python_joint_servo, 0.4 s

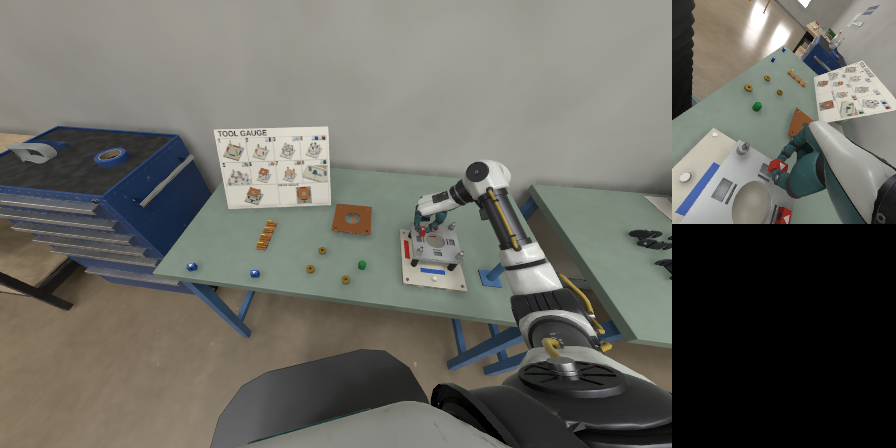R joints 22 46 95 80 -96 -56, 453 -376 973, 0 0 -100, 37 93 0, 3, tips 16 33 124, 17 58 125, 6 45 62, -10 43 56, -22 42 51. Torso joints 402. Base. Head -12 48. Camera 73 -22 1502, 65 -14 -75, -21 -98 0
arm.servo_j([0.390, 0.802, 1.650, 1.400, -1.675, -0.971])
arm.gripper.move(0.003)
arm.move_thumb(0.016, 0.033, 0.124)
arm.move_index(0.017, 0.058, 0.125)
arm.move_middle(0.006, 0.045, 0.062)
arm.move_ring(-0.010, 0.043, 0.056)
arm.move_little(-0.022, 0.042, 0.051)
torso.move(0.402)
base.move(0.000, 0.000, 0.000)
head.move(-0.210, 0.838)

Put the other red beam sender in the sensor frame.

arm.servo_j([0.377, 0.790, 1.632, 1.395, -1.677, -1.023])
arm.gripper.move(0.000)
arm.move_thumb(0.020, 0.050, 0.118)
arm.move_index(0.019, 0.041, 0.119)
arm.move_middle(0.006, 0.045, 0.063)
arm.move_little(-0.021, 0.042, 0.051)
